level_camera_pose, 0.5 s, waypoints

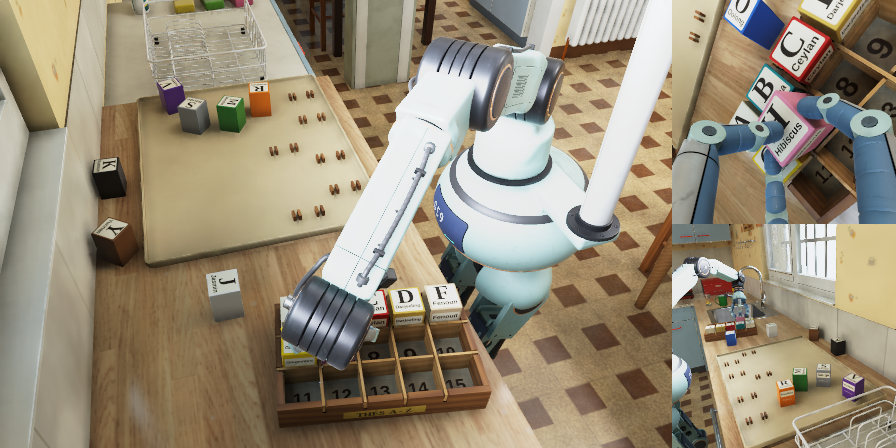R -5 651 491, 1 80 60, 15 59 -79, 31, tips 0 -9 138, 30 4 144, -30 4 144. Base. Camera 764, 0 68 73, 100 0 0
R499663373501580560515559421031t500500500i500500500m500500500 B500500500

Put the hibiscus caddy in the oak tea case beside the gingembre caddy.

R500664372496576564511564424015t500502499i464494483m535492483
